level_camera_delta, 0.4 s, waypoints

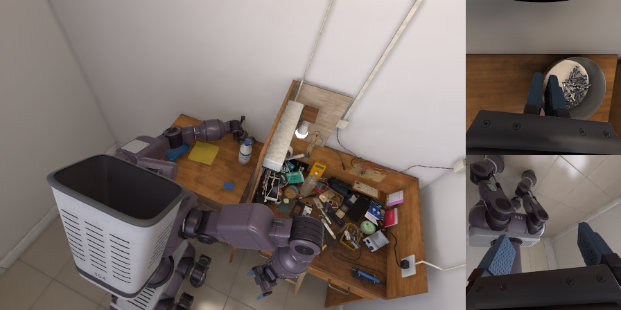R 199 1215 174, -43 87 -26, 37 -9 -93, 94. L 143 1133 993, 33 88 34, 84 -11 -54, 9. Camera 2006, 6 80 60, 100 -8 0

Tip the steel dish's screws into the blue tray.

R500500500500500501500 L495480495499500500491
